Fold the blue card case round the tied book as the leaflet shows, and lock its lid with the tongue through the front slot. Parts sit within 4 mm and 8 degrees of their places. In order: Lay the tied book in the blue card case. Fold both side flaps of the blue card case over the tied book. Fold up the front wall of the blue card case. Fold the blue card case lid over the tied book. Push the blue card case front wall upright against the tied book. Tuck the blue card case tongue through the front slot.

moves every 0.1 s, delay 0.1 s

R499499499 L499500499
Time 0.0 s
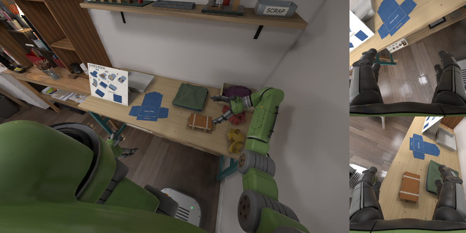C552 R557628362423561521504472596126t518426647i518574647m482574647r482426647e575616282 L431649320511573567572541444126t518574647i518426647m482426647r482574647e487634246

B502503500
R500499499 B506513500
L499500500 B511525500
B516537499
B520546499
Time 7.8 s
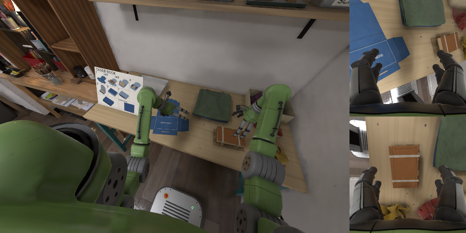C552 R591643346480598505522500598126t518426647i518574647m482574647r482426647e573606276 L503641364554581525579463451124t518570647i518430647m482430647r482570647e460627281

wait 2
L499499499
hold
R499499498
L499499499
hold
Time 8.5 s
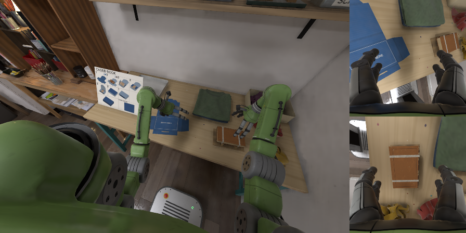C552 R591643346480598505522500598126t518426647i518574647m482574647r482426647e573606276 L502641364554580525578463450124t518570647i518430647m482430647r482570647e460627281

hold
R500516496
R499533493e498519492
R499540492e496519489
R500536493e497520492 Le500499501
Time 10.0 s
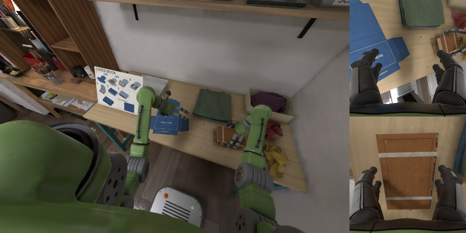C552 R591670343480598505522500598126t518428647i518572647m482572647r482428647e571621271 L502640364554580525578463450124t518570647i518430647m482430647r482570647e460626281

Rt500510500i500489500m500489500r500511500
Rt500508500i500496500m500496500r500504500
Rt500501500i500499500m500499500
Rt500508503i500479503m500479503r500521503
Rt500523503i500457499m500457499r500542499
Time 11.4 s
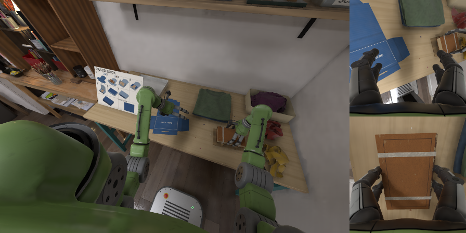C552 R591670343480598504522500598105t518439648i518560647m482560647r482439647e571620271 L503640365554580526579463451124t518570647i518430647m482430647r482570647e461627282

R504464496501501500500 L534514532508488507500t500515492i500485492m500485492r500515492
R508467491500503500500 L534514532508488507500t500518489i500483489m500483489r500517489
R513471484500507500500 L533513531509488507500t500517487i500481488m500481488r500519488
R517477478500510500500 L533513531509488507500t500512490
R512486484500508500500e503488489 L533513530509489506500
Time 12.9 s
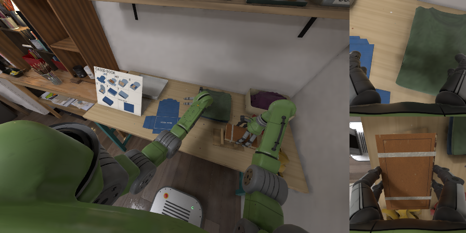C552 R597653336481598507534500594105t518439648i518560647m482560647r482439647e572610266 L543659407506575566600500491126t518598629i518401631m482401631r482599631e491620304

hold
L499500500
R499498500
L498499499
hold
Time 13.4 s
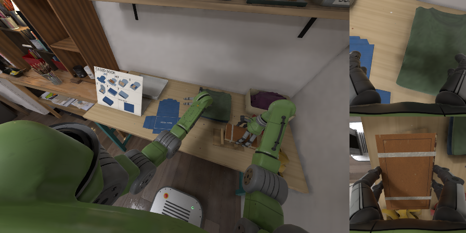C552 R597653336480598507534500594105t518439648i518560647m482560647r482439647e572610266 L543660407506575566600500491126t518598629i518401631m482401631r482599631e491620304

hold
hold
B499503500
B494511500
B488523501
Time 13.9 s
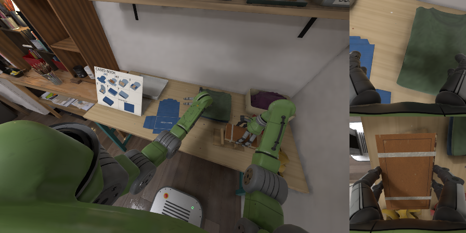C552 R596653336480598507534500594105t518439648i518560647m482560647r482439647e570610265 L542660407506575566600500491126t518598629i518401631m482401631r482599631e490620304

B481535501
B476544502
B472551502
B470555502
Rt500534500r500557493 L501500499 B470556501
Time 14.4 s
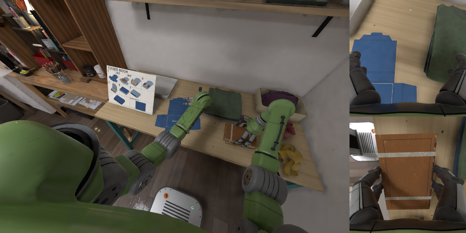C552 R596652336481598507534500594105t518439648i518560647m482560647r482439647e572610266 L542659407506574567600500491126t518598629i518401631m482401631r482599631e491620304

B472553501
B474548502
B478540502
B484530501
B490518500
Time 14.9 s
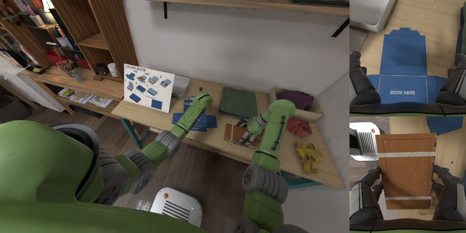C552 R598652336481598507534500594105t518439648i518560647m482560647r482439647e574610266 L544659408507574566600499491126t518598629i518401631m482401631r482599631e494620305

hold
hold
hold
hold
hold
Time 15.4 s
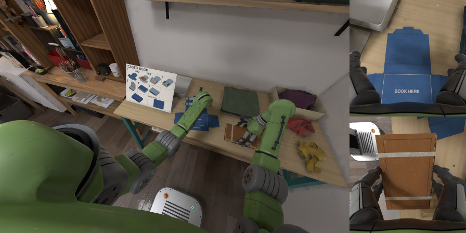C552 R596653336480598507534500594105t518439648i518560647m482560647r482439647e571610266 L542660407506575566600500491126t518598629i518401631m482401631r482599631e490620304

hold
hold
hold
hold
hold
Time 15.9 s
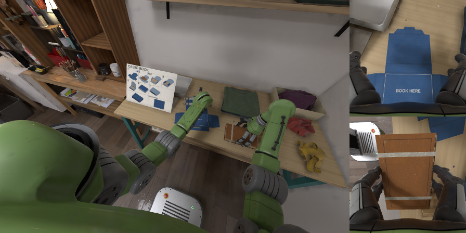C552 R597653336481598507534500594105t518439648i518560647m482560647r482439647e572610266 L543660407506574566600500491126t518598629i518401631m482401631r482599631e492620305

L501514499
L501529499
L501535499
L501531499
L500529498
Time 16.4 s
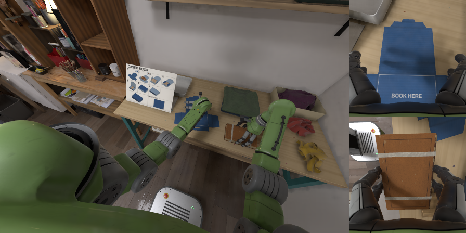C552 R597653336481598507534500594105t518439648i518560647m482560647r482439647e572610266 L544673408506575566600500491126t518598629i518401631m482401631r482599631e492622305

L500526498
L500518499
L499510499
L498503499
L498500497
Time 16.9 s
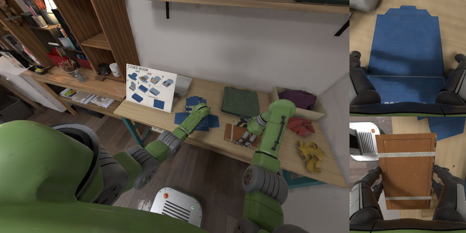C552 R597653336480598507534500594105t518439648i518560647m482560647r482439647e572610266 L544681407506574567600500491126t518598629i518401631m482401631r482599631e493622305

L497500490500501500500
L497500481500502500500
L497500467500504500500
L498500455500506500500
L500500448500507500500
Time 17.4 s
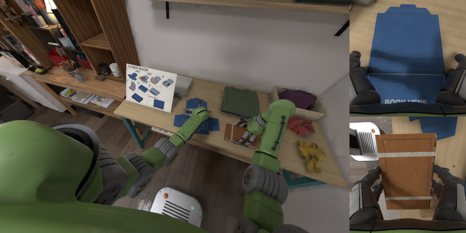C552 R597653336480598507534500594105t518439648i518560647m482560647r482439647e572610266 L543681395510575566599500485126t518598629i518401631m482401631r482599631e487630294

Rt500533500r500558492 L502500447500508500500
L506500453500509500500
L509500462500509500500r500500499
L511500473500508500500
L510500482500507500500
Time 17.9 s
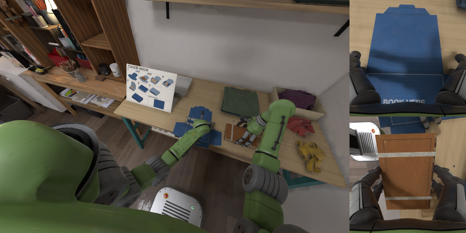C552 R597653336480598507534500594105t518439648i518560647m482560647r482439647e572610266 L548681373519574564596500471126t518598629i518401631m482401631r482597632e479636281

L508500490500505500500m500501500
L506500494r500503498
L503500497500501500500
L500500498500501500500r500504497
L499500499m500499499
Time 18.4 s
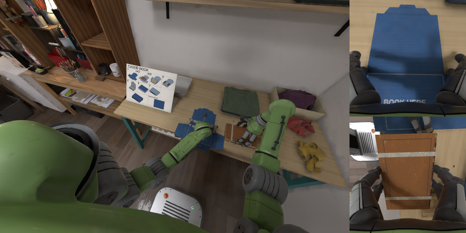C552 R597653336480598507534500594105t518439648i518560647m482560647r482439647e572610266 L551681371522574563594500466126t518598629i518401631m482402632r482598631e479636280

hold
R496499500 L499497500m500498499
R481501504 L499482500
R465504509 L496466503499501499500t500497503i500502501m500503502r500498501
R456506511 L488465513492504495500t500492508i500508505m500511507r500491506
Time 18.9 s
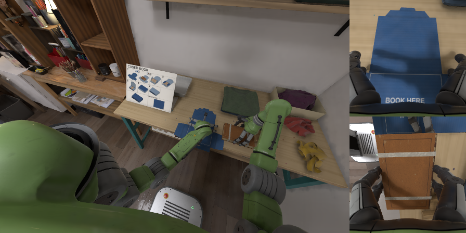C552 R589654338481598507534500594105t518439648i518560647m482560647r482439647e569611266 L550675371523575563594500465126t518598630i518402632m482401631r482598631e478635280

R455506512 L478475522484507491500t500488510i500512508m500512508r500487509
R455506513 L473483530481510489500t500487510i500511507m500511507r500488508
R456506513 L472487533480511488500t500486509i500509506m500510507r500491506
R457507512e485507504 L472488533479511488500t500487507i500511506m500513507r500489506
R457507511e486507505 L473489531478511487500t500489504i500513507m500513506r500487506
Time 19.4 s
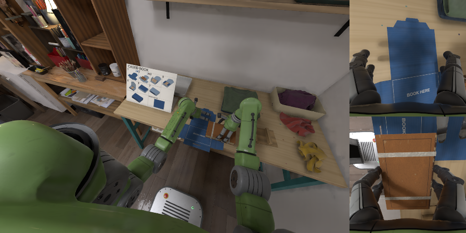C552 R567658345481598507534500594105t518439648i518560647m482560647r482439647e561614267 L539666385546583530584469455126t518578645i518417641m482418642r482582642e476627297

R457506511 L479493527479511486500t500492502i500512505m500513504r500488505
R458505511 L486498523480509486500i500510503m500509502r500490503
R465506509 L494504516481506488500i500510501m500510501r500490501
R472509507 L500507511483505489500t500498500i500512500m500513500r500487500
R479511505 L503507507487503490500t500495500i500513500m500513500r500489500
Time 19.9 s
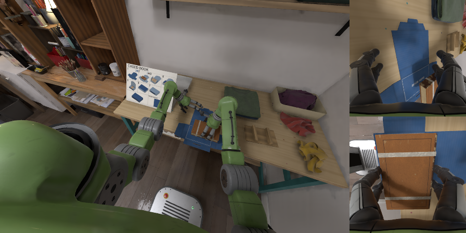C552 R547662350481598507534500594105t518439648i518560647m482560647r482439647e554615270 L533666395567574493566436461118t518569647i518435646m482437647r482563647e473609324

R487518502 L502502503493501495500t500490500i500512500m500505500r500490500
R494521499 L501499499498500499500t500490500i500506500m500505500r500495500
R499512498 Lt500491500i500504500r500496500
R500502498 Lt500497500i500503500
Lt500493501i500518500m500518500r500482500
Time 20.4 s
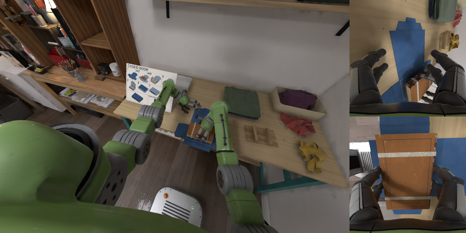C552 R543670351481598507534500594105t518439648i518560647m482560647r482439647e552618270 L534667396571570487562430465093t518556647i518447646m482446646r482554647e473604330

Lt500500499i500500501m500501500r500499500
Lt500499500i500496500
Lt500500499
R501497498 L500498496t500498500
hold
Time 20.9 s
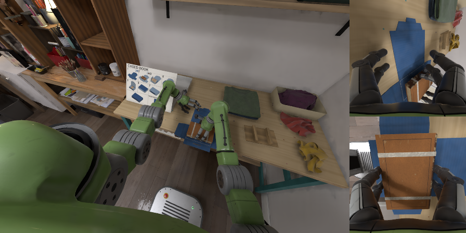C552 R543670351481598507534500594105t518439648i518560647m482560647r482439647e552618269 L534667396571570487562430465090t518554646i518447647m482448646r482552647e473605330

hold
hold
hold
R501508499 Le501490503
R501517499500499500500
R501518498
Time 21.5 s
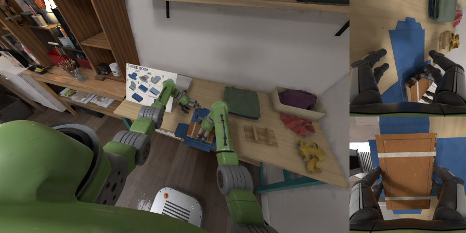C552 R544674351481598507533500594105t518439648i518560647m482560647r482439647e553620270 L534667396571570487562430465090t518553647i518447647m482447646r482552647e473604330

R501513498 L500500497
R501506499t500532500r500559492
R500503498
hold
hold
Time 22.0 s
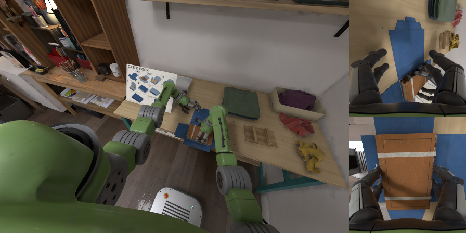C552 R544678352480598507533500594105t518439648i518560647m482560647r482439647e553621270 L534668396571570487562430464090t518553647i518447647m482447646r482552647e474604331

R500501497504500498500 L503501498
R499500496508500497500 L505504497
R499500495510500496500 L506505496
R499500494511500496500 L507504495
R499500495510500496500i500447494m500447494 L508503496
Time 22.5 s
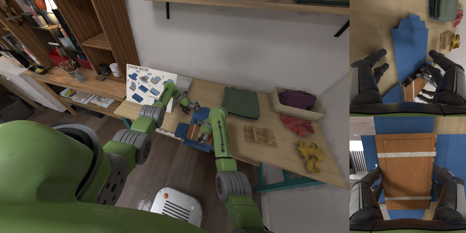C552 R543677351484597517532489594105t518438648i518560647m482560647r482439647e552625262 L536670395571570487562430465090t518553647i518447647m482447646r482552647e475604330

R499501496508500497500 L510502496
L515500494
R500503498502500499500 L519500492
L520499492
L519497492
